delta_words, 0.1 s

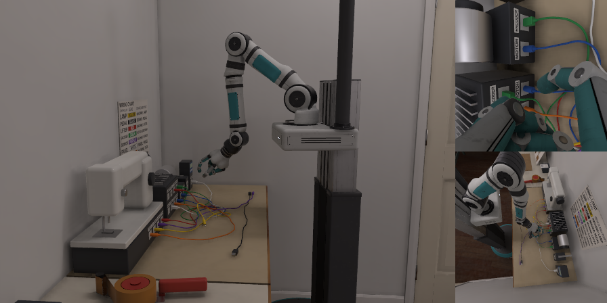R -104 396 1862, -61 70 36, 20 58 -79, 33, tips 0 26 111, 23 -7 140, -15 -17 77, -15 20 139, -30 -10 148. Base. Camera 561, 0 15 99, 100 0 0

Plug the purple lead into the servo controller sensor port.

R right 21 up 2 away 21 cw 10 tipright 1 open 3t500502496i502499501m501500503r499502501l500501499 B500500500
